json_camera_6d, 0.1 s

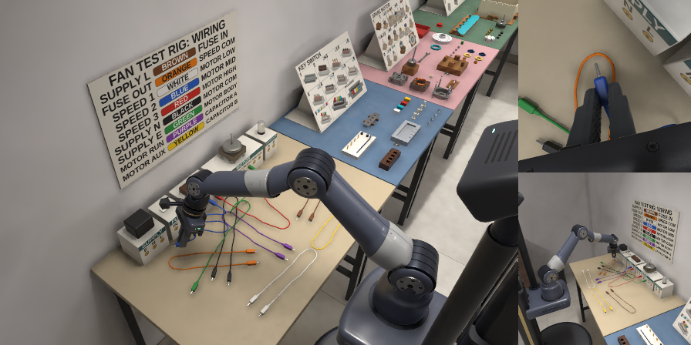R -234 209 1284, -34 79 51, -44 -61 66, 11. Base. Camera 1906, 0 -73 -68
{"arm": {"position": [-0.234, 0.209, 1.284], "rotation": [-0.832, 0.001, -0.555, -0.441, -0.609, 0.659], "gripper": 0.011}, "base": [0.000, 0.000, 0.000]}

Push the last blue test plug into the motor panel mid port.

{"arm": {"position": [-0.194, 0.169, 1.315], "rotation": [-0.901, -0.128, -0.414, -0.234, -0.661, 0.713], "gripper": 0.000}, "base": [0.000, 0.000, 0.000]}
